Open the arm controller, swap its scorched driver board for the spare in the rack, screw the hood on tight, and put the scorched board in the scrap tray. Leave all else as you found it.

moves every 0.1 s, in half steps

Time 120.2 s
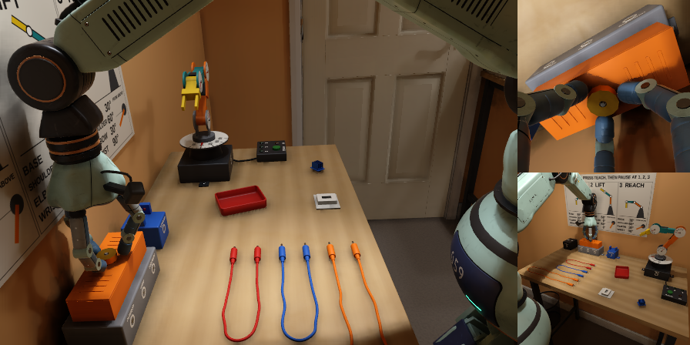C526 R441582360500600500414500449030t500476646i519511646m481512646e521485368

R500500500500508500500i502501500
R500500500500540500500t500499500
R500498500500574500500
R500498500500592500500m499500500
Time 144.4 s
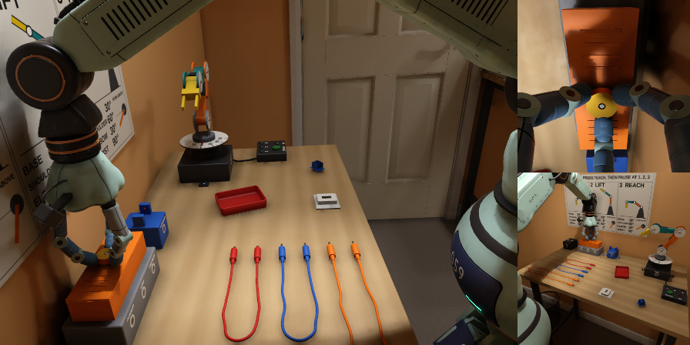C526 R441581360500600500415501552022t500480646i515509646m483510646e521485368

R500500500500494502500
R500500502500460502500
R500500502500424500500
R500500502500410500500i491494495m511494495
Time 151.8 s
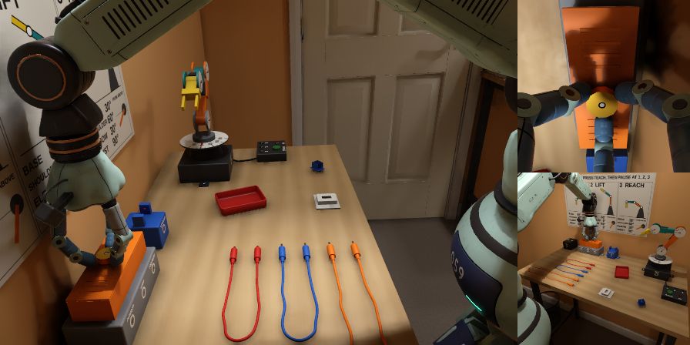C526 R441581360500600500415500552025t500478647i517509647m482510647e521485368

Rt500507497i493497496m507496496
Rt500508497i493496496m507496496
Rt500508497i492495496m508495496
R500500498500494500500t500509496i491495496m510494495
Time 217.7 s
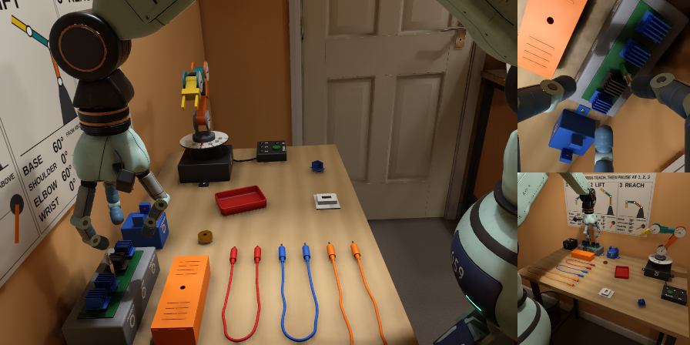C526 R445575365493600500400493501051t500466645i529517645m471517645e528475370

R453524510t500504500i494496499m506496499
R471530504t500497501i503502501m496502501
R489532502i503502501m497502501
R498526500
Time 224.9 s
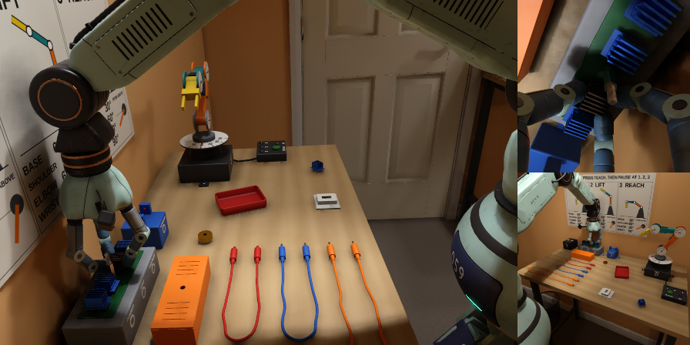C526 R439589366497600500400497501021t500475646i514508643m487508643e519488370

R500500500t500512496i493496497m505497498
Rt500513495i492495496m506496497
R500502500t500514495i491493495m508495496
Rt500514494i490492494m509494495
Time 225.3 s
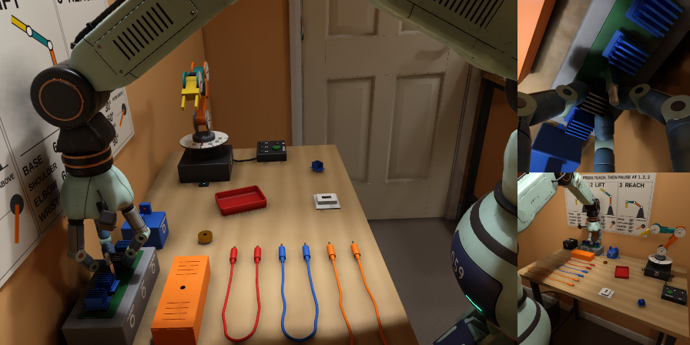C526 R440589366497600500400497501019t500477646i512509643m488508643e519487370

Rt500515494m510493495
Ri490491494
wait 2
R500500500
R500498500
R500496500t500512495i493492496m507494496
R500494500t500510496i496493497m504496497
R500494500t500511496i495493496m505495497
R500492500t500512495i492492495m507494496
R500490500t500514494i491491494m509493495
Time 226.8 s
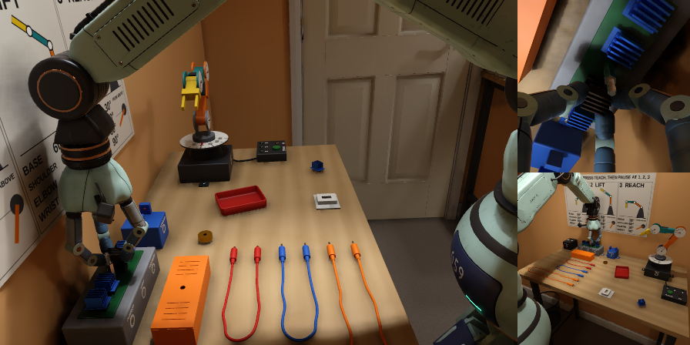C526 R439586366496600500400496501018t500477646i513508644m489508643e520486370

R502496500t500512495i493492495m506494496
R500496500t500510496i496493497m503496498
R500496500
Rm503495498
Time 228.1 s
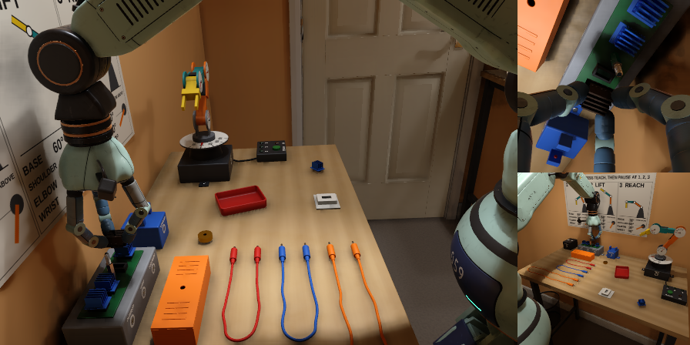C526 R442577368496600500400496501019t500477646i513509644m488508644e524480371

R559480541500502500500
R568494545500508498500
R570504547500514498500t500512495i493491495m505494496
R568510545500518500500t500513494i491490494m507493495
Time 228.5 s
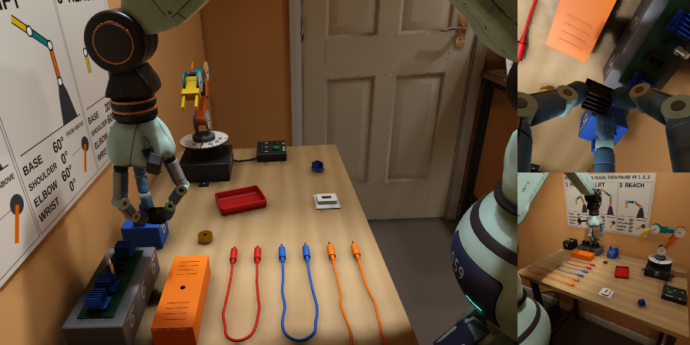C526 R454575376496600500400496505019t500477646i513509644m488508644e533469376

R568514545500518500500
R570518546500518498500t500514494
R568522547500518498500t500512495i492491495m505494497
R566520547500516498500t500511496i494492496m503495498
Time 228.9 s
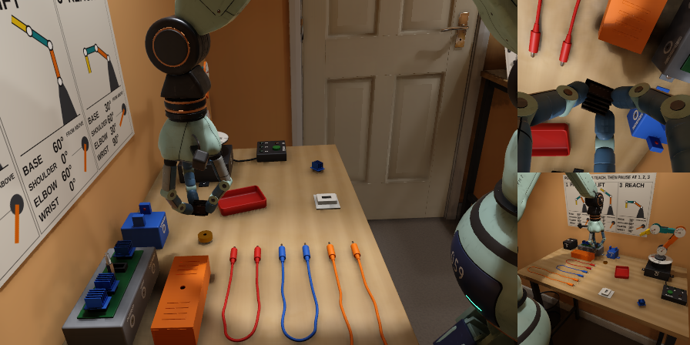C526 R469579387496600500402496519018t500477646i513508644m489508643e541462379

R566518547500516498500t500510496i495493496m502496498
R566518547500518498500
R566520547500518500500
R564524546500516500500
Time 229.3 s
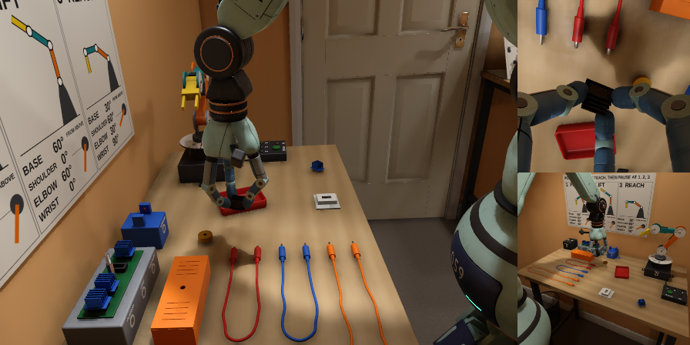C526 R486584399496600501406496533019t500477647i513508644m488508643e546458383

R560528543500516498500
R555536538500514498500
R548542533502512498500
R532542523
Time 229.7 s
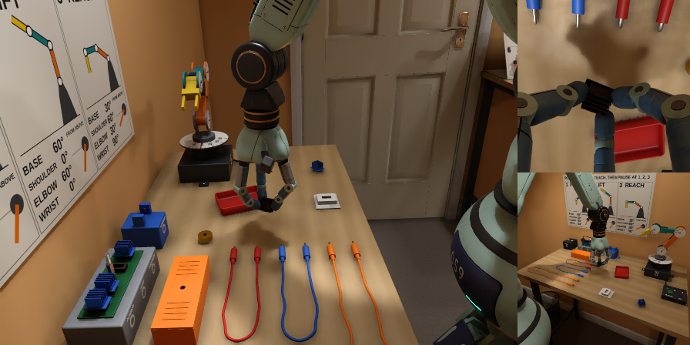C526 R498592407497600501410497543019t500477647i513508644m488508643e547459388

R516540514500502500500t500512495i494492496m503495498
R507530506
R503518503
R500508500
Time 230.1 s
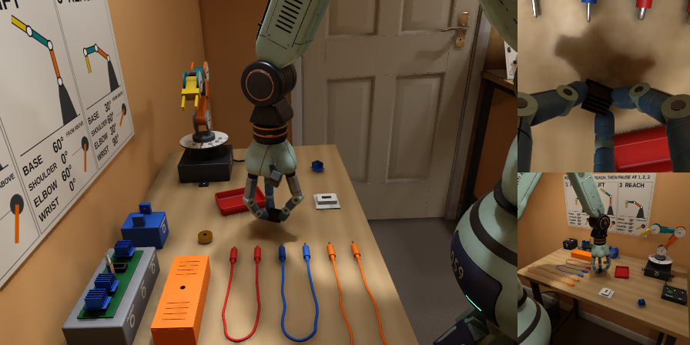C526 R500598409497600501410497544019t500477647i513508644m488508643e544462390

R500504500
hold
hold
hold
R500502500
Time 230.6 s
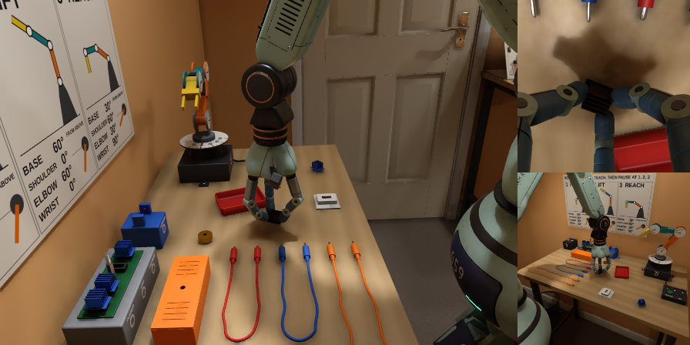C526 R500599409497600501410497544019t500477647i513508644m488508643e543462390

R500506500
R500508500
R500508500
R500506500
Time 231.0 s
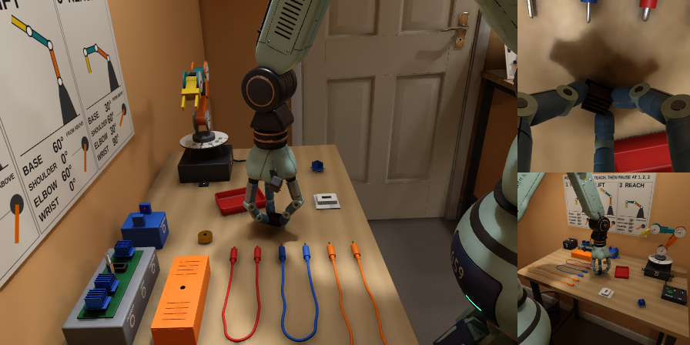C526 R500600409497600501410497544019t500477647i513508644m488508643e542463391

R500504500
R498504500
R498504500
Rm502496499
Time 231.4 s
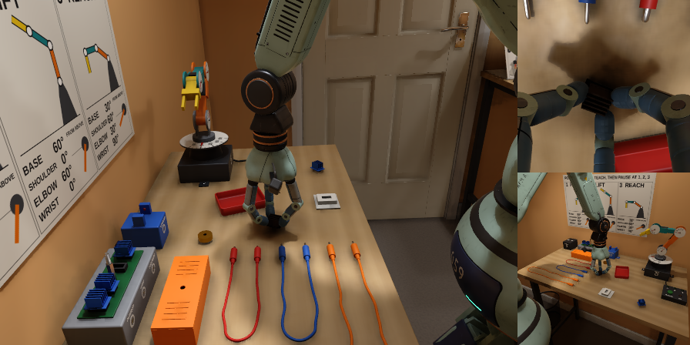C526 R500601409497600501410497544019t500477647i513508644m488508643e542463391

R500502500
hold
R500502500
R500502500i492492495m503498498
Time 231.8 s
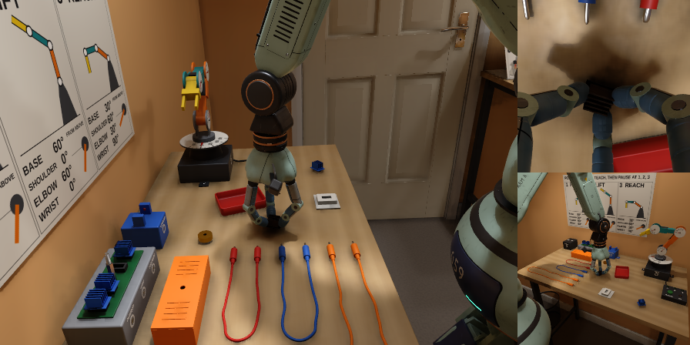C526 R500602409497600501410497544018t500478646i514509644m488505643e541464391

hold
Ri491491494m504499498
hold
Rt500508497i493493496m503499499
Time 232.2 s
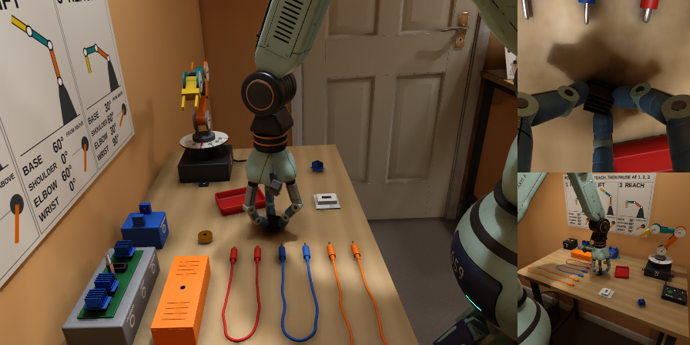C526 R500602409497600501410497544018t500478646i514509644m489506643e541464391

Rt500503499i498497499m501499500
R500502500t500499500i501501500m499500500
Rt500497500i503501500m497501500
Rt500496500i503502500m496502500
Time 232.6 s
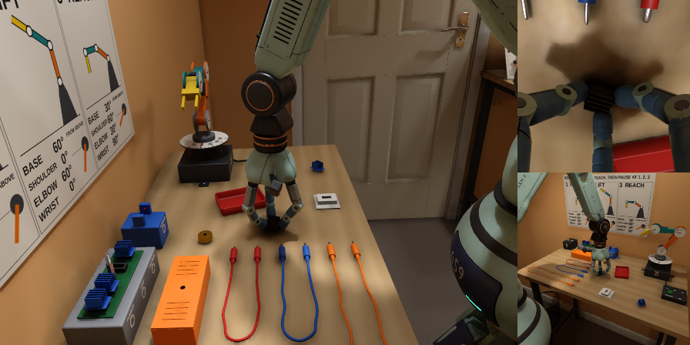C526 R500602409497600501410497544022t500476646i516510644m487506643e541464391

hold
Rt500499500i502501500m497502500
Ri504501501m495504502
Rt500495500i508504502m490507503
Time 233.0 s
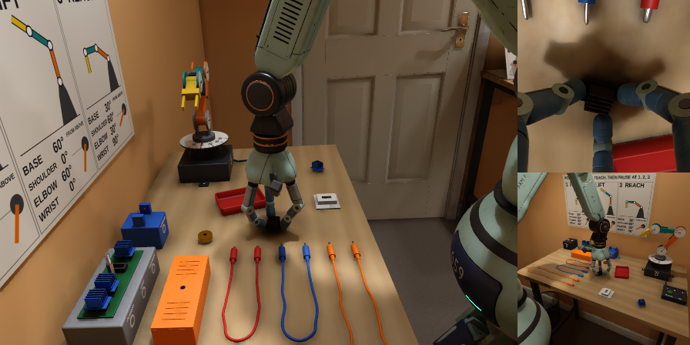C526 R500602409497600501410497544028t500474646i518512645m483509643e541464391

R500498500t500491500i511506502m487508503
R500496500t500492500i509505501
R500490500m494504501
R500482500i503501500
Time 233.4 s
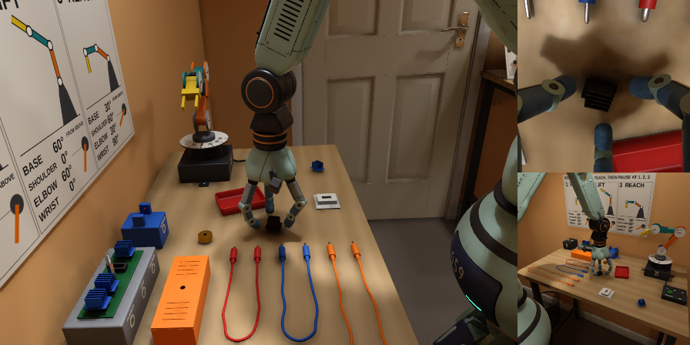C526 R500600409497600501410497544052t500465647i529517646m471517647e542463391

R500472500
R500468498m499501500
R500478498
R500492500
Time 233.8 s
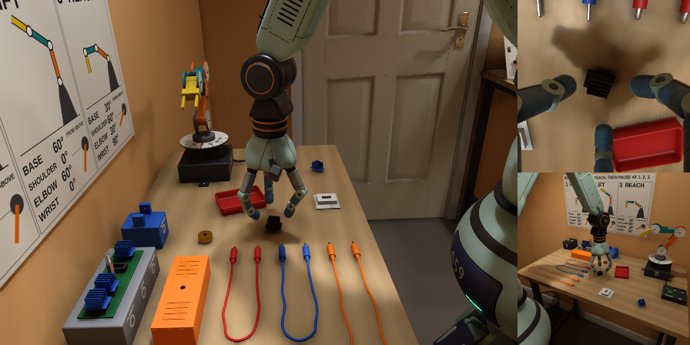C526 R500595409497600501410496544053t500465647i530517646m470517647e546460389

hold
hold
R504492509500502500500
R508484520500506500500t500504499i495497499m505497499
R515482536500510500500t500503500i498499500m502498500
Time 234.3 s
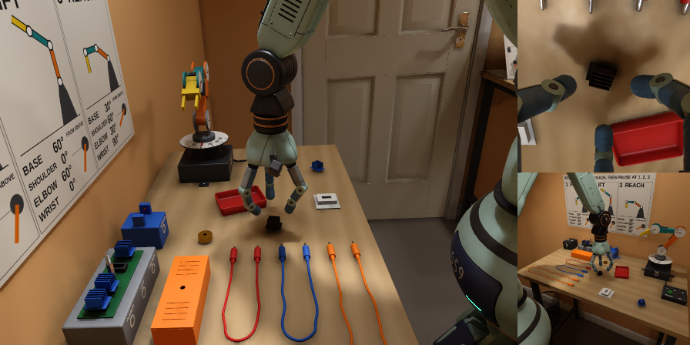C526 R500594411497600501411497545053t500465646i530517646m470518647e547459390

R520482549500512500500t500505499i494496498m507496498
R528486563500514500500t500499500i501500500m500500501
R533492575500516500500t500500501i501501501
R534494579500516498500t500499501m498501501
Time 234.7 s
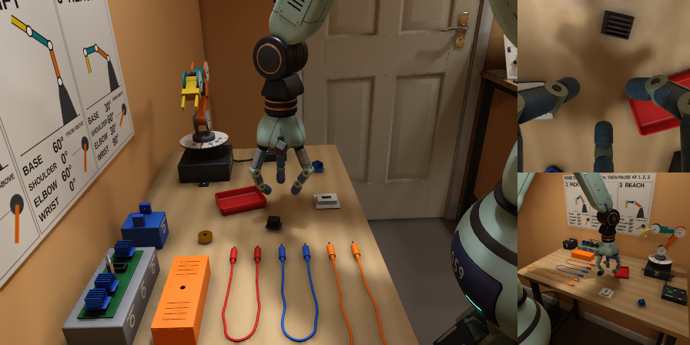C526 R506590425497600501417497555046t500468646i527515646m473515647e551458395

R536494581502518498500i501501501
R536496579502518500500
R537498577502516500500
R537500577500516498500
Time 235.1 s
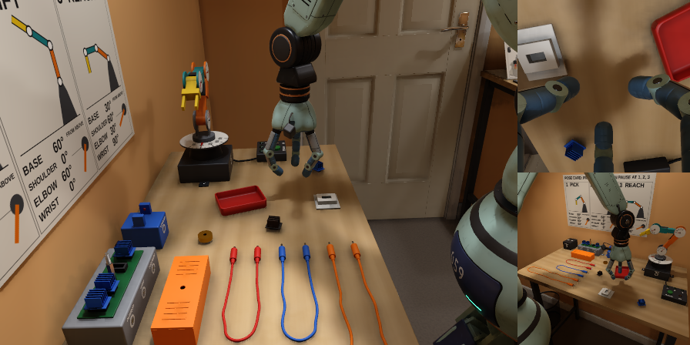C526 R513589440497600502424496564048t500468647i528516647m473516647e554458403

R539500576500518498500
R539500578502518498500
R539504576502516498500
R538506573500516500500
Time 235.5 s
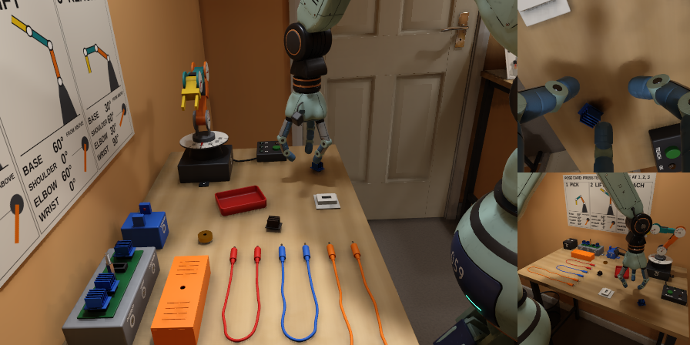C526 R523590459498600502434497575048t500468647i528516647m473516647e556461411

R533508566500516500500
R524514552502512498500
R517520536502510498500
R508518518502508500500
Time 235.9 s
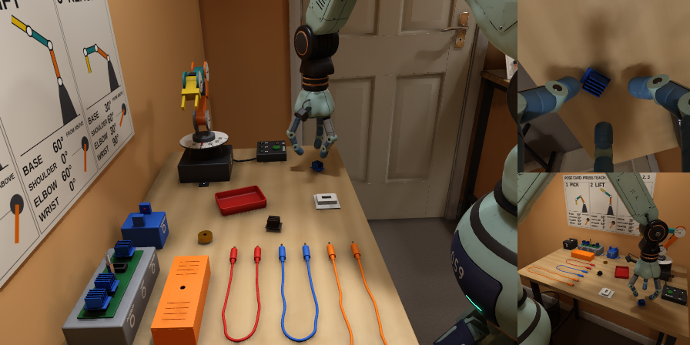C526 R528593471499600502441497581048t500468647i528516647m473516647e557465419

R503516505
R500510500500502500500
hold
hold
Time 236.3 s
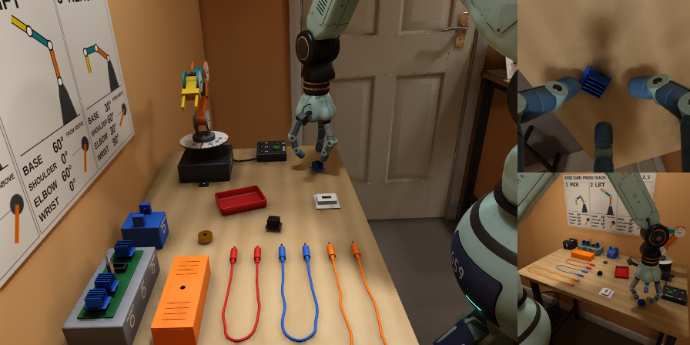C526 R528595472498600502443497582048t500468647i528516647m473516647e556466421

hold
R500504498500498500500
R500510498
R500516500
R500520500
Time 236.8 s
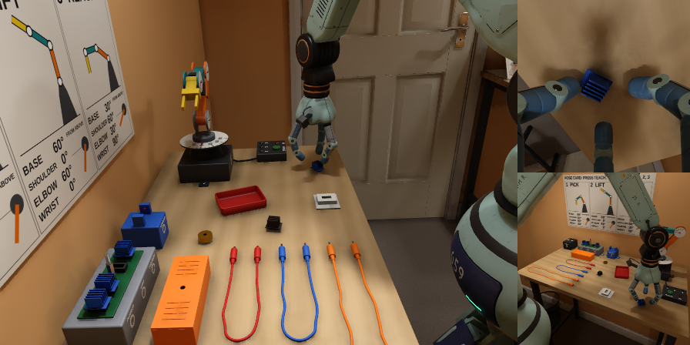C526 R529597472498600502443497582048t500468647i528516647m473516647e555467422

R500520500
R500518500
R500514500
R500510498
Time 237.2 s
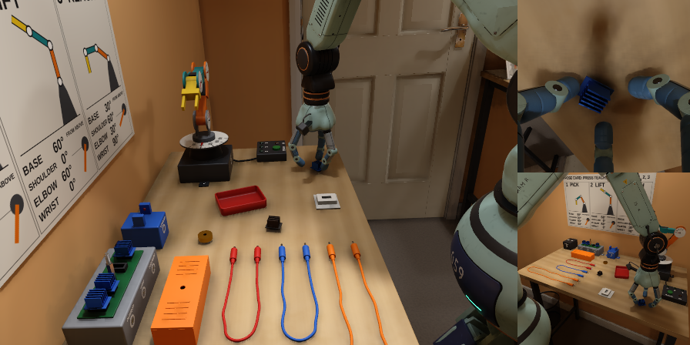C526 R529601472498600502443497582048t500468647i528516647m473516647e554469423

hold
R500502500
hold
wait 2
R502502502t500503499i497498499m503498499
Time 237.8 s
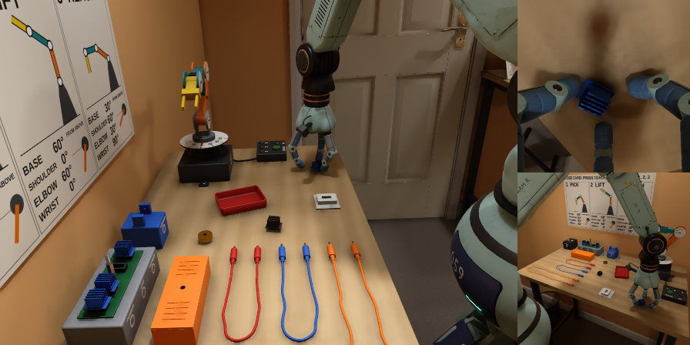C526 R529602472498600502443497582048t500468647i528516647m473516647e554470424

hold
R500502502t500505500i496497500m504498500
Ri497498500m503498500
Rt500504501i497498501m503498501
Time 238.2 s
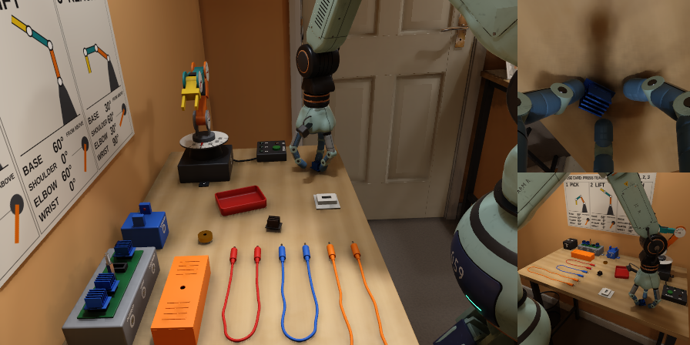C526 R529602472498600502443497582038t500473647i524514646m477513646e554470424

Rt500504500i496498500m504498500
Rt500502499i498499499m502499499
Rt500503499i497498499m503498499
Ri497499499m503499499
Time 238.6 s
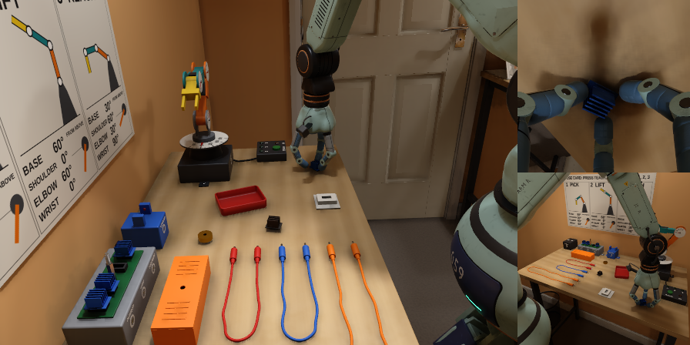C526 R529602472498600502443497582030t500477646i521512646m480511646e554470424

Rm502499500
Rt500500501i499500500
Rt500501500i499499500
hold
Rt500499500i501500501m499501501
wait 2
R502498498t500501499i498499499m502499499
R503498497t500505498i494497497m506496497
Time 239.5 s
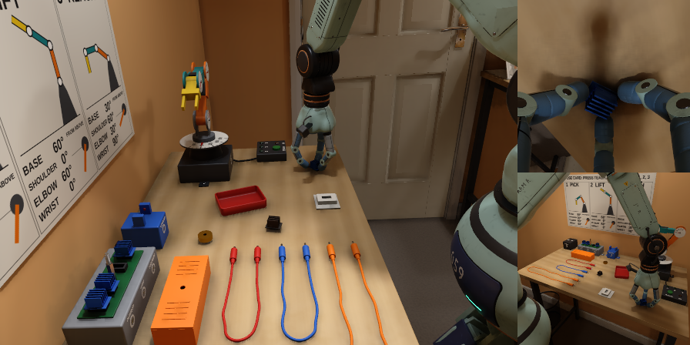C526 R529602472498600502443497582029t500477646i519511646m481511647e554470424

Rt500510500i491495500m509495500
Rt500509501
Rt500497501i501501501m499501501
Rt500499498i497498496m503498496
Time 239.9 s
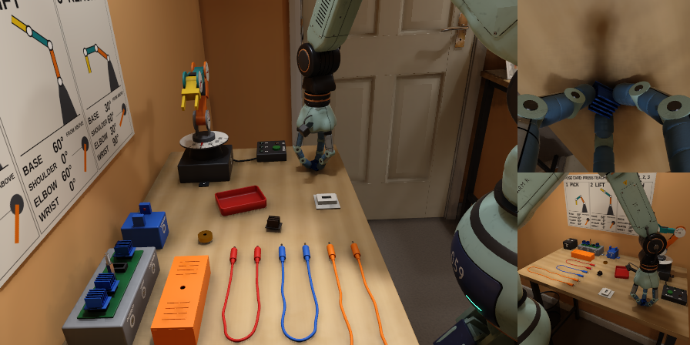C526 R529601472498600503443497582019t500483647i515509648m485509648e554470424

Rt500501497i494497495m506496495
Ri495497497m506497496
Rt500505499i493497498m507497498
hold
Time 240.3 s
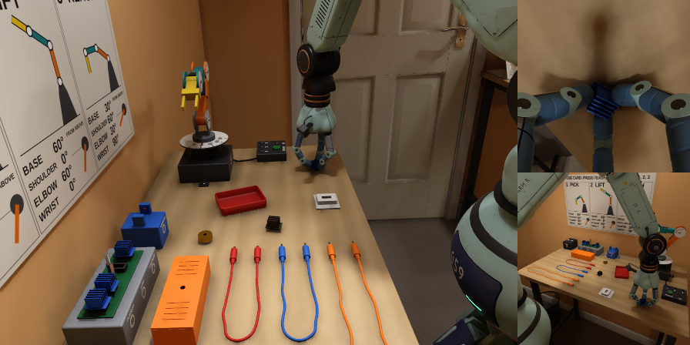C526 R529602472498600502443497582019t500482645i515508645m485508645e554470424

hold
Ri493497497m508497497
hold
hold
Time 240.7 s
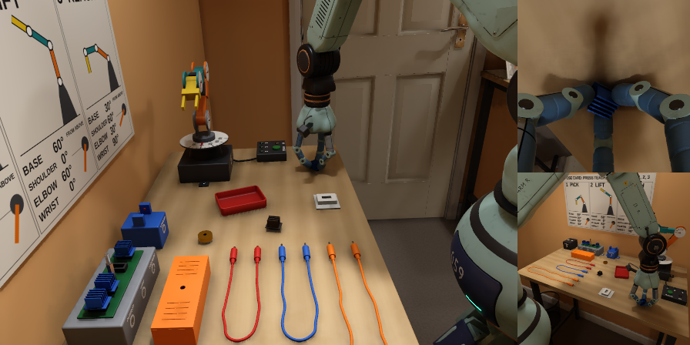C526 R529602472498600502443497582018t500482646i515508646m485508646e554470424

R500492500t500504498
R500484498
R501476496500494500500
R500470492500488500500
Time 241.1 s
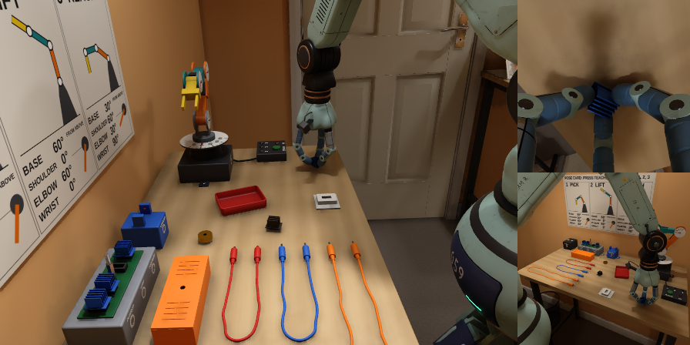C526 R529599471498600503441497581018t500482646i515508646m485508646e555468422

R501470478500480500500
R501472465500472500500
R501478457500468500500
R502486453500468500500
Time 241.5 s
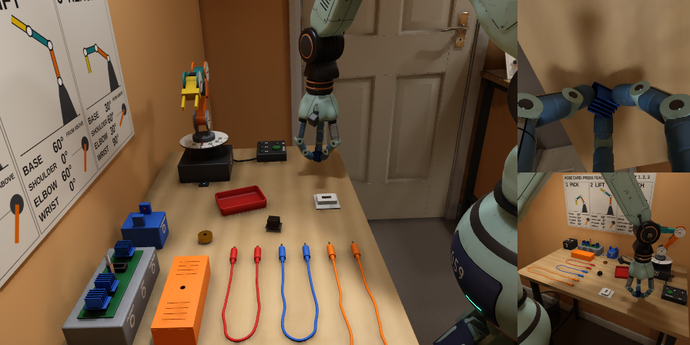C526 R529593466498600503429497570018t500482646i515508646m485508646e557462416

R502492451500468500500
R502496451498468500500
R500500453498468500500
R498500451500468500500
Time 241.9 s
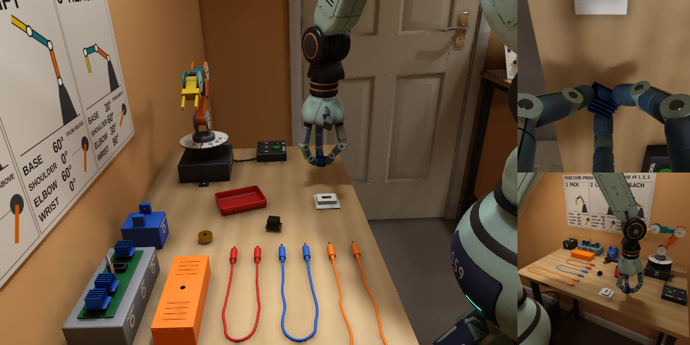C526 R530592454497600502412497548018t500482645i515508646m485508646e558459409

R498500453500468500500
R498500453498468500500
R500500451498468500500
R498500451500468500500
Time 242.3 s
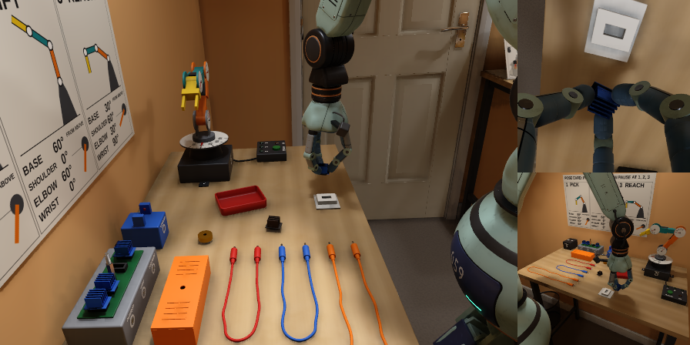C526 R529592445497600501404497528018t500482645i515508646m485508646e559456404

R500502453500470500500i492498496m508497496
R501506457498474500500
R503508466498480500500
R501510476500488500500
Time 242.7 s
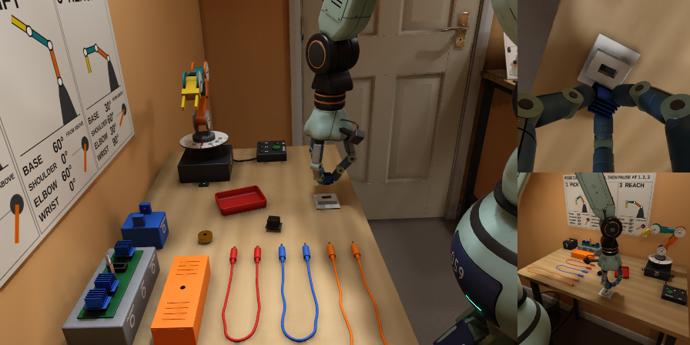C526 R530593434497600500400497507018t500482645i515508645m485508646e559455400

R501508484500494500500
R500506490
hold
hold
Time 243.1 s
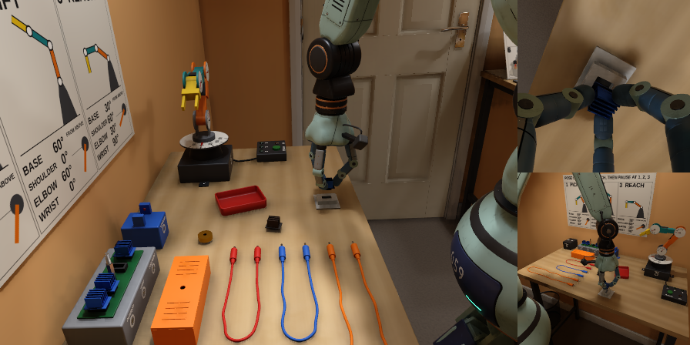C526 R530594431497600500400497502018t500483645i515508645m485508646e558455400

hold
R500502500
R500506500
R500508502
R500510502
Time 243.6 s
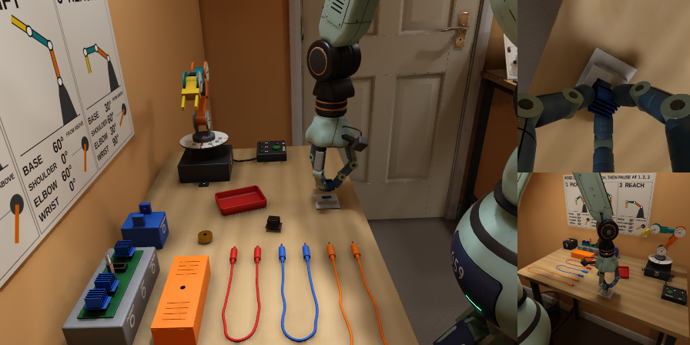C526 R530595431497600500400497502018t500483645i515508645m485508646e557456400

R500510502
R500510500
R500512500
R500512500
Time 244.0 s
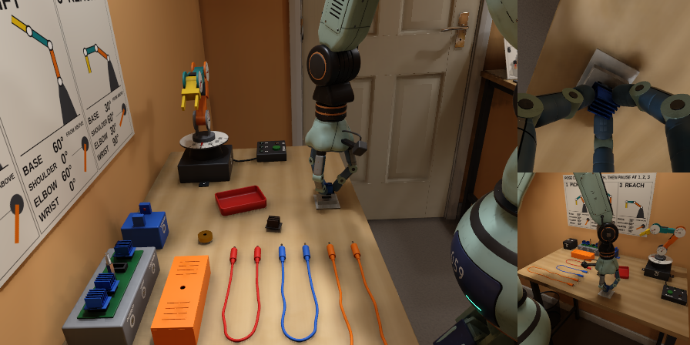C526 R530598432497600500400497503018t500483645i515508645m485508646e556457402

R500508500
R500506500
R500506500
R500500500
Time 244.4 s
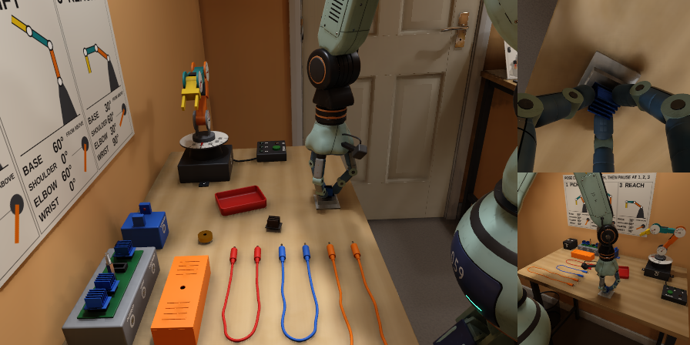C526 R530599432497600500400497502018t500483645i515508645m486508646e555458403

hold
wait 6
Rt500502499m509498496
R500502500
hold
